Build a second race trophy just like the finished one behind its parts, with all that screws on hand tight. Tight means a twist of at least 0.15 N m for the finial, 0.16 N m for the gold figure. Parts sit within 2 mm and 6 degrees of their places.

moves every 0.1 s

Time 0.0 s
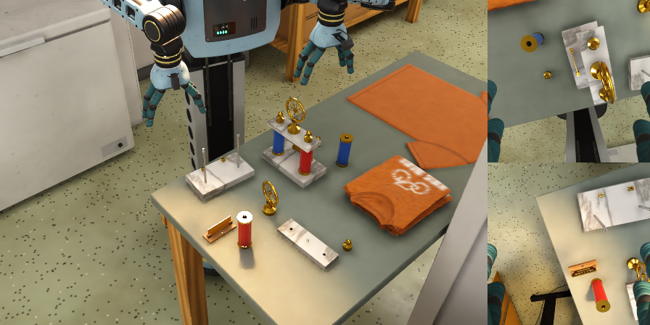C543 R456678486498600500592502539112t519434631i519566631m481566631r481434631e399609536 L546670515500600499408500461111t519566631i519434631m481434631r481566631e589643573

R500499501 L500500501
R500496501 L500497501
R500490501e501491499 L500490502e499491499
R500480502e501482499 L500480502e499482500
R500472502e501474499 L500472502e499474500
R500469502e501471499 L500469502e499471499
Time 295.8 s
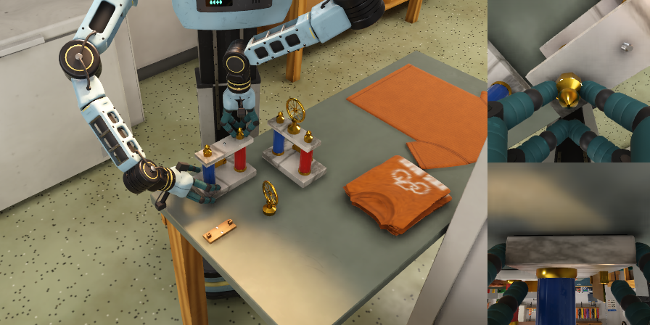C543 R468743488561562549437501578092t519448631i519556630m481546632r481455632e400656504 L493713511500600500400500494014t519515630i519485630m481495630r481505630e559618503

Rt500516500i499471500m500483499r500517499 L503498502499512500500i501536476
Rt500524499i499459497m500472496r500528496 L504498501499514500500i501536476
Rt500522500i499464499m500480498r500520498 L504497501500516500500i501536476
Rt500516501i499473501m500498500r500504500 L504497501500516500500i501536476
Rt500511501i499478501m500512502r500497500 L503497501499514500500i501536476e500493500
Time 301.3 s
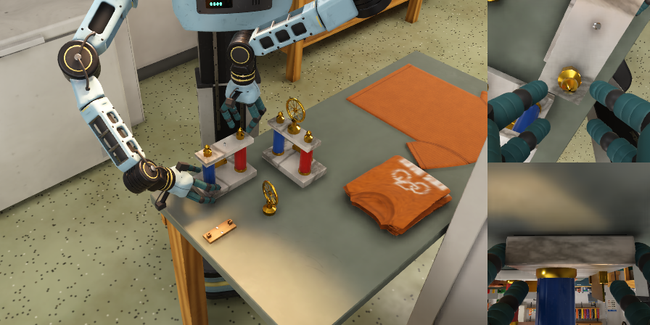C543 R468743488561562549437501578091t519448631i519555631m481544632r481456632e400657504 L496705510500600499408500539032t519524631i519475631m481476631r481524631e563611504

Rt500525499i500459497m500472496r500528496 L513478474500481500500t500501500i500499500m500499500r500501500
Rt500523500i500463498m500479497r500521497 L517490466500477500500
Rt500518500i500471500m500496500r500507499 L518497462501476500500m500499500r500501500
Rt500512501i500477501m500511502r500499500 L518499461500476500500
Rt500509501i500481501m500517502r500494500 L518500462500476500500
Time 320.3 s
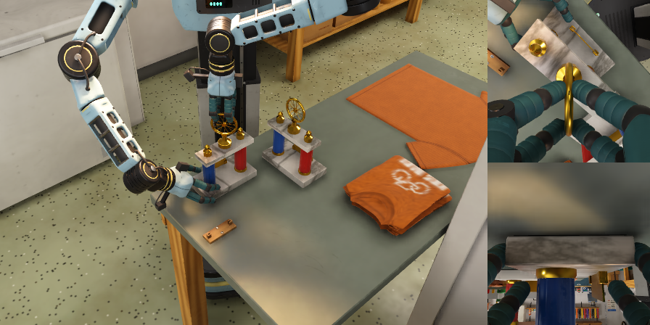C543 R468743488561562549437500578091t519448631i519555631m481543632r481457632e400657504 L484692498499600500513500599001t519509630i519492631m481492630r481509631e556611503

Rt500522500m500480498 L501499502500526500500
Rt500516500i500473500m500494499r500506499 L501499502500526500500
Rt500512501i500478501m500508501r500498500 L502499502500526500500
Rt500509501i500482501m500514501r500494500 L502499502500527500500
Rt500507501i500485502m500514501r500492500 L502499502500526500500
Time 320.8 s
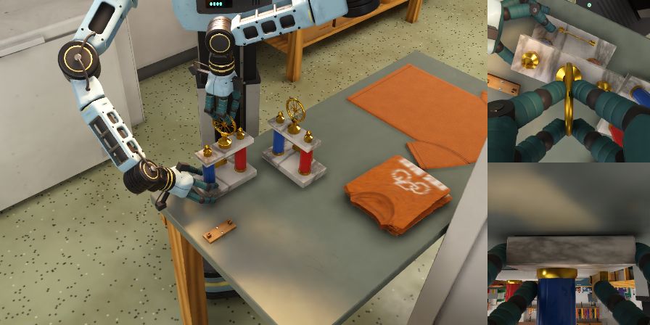C543 R468743488561562549437501578090t519449631i519555630m481533632r481464632e400657504 L485692498499600500551500586001t519509630i519492631m481492630r481509631e557612503

Rt500506501i500488502m500512500r500492500 L502499502500526500500
Rt500505501i501489502m500509500r500493500 L502499502500526500500
Ri500491502m500507500r500495500 L502498502500526500500
Rt500508501i500485502m500499500r500501500 L502498502500525500500
Rt500513501i500477501m500490500r500510500 L501499502500523500500
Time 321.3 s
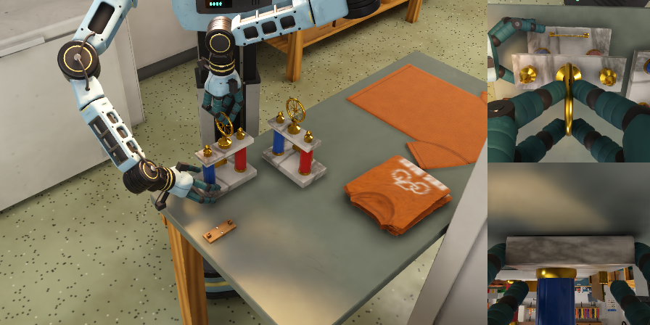C543 R468743488561562549437501578091t519448631i519555631m481545632r481456632e400657504 L485692498499600501578500562001t519509630i519492631m481492630r481509631e557612503

Rt500521500i500465499m500477498r500523498 L501499502500517500500
Rt500526499i500458497m500472496r500528496
Rt500521500i500466499m500486498r500514498
Rt500515501i500474501m500504501r500502500
Rt500510501i500479501m500516502r500496500
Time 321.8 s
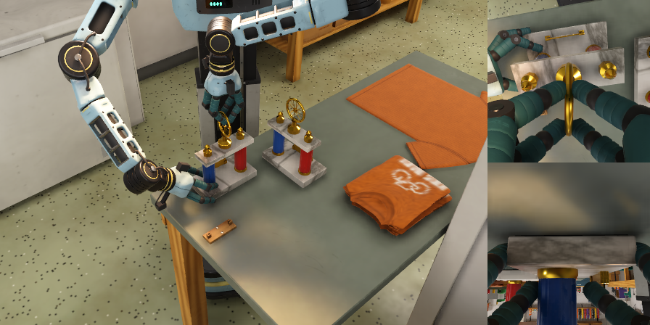C543 R468743488561562549437500578090t519450631i519556631m481522630r481467632e400657504 L485692498500600501587500550001t519509630i519492631m481492630r481509631e557613503

Rt500508501i500483502m500518502r500493500
Rt500506501i500487502m500516501r500491500 Lt499491497i500516492m500515493r500484492
Rt500505501i501489501m500512500r500492500 Lt500499499i500502499m500501499r500498499
Ri501490501m500509499r500493499 Lt500502500i500498500m500498500r500502500
Ri500488501m500504499r500497499 Lt500504500i500496500m500496500r500504500
